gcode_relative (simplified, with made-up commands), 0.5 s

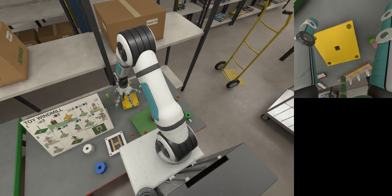R 557 50 83, 0 0 -100, 99 16 0, 158, tips 0 -90 147, 110 -36 132, 53 73 147, -53 73 147, -113 -36 129. Base. Camera 5 155 888, 49 -25 -83, -46 -89 0

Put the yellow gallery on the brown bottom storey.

G91 G1 X1.2 Y0.8 Z-41.6 A-0.1 B0.1 C-0.1 S147.3
M100 (thumb) 0.0 7.1 1.2
M100 (index) -1.4 0.7 1.0
M100 (middle) -3.0 -4.6 1.3
M100 (ring) 3.0 -4.4 1.2
M100 (little) 1.6 0.5 1.0
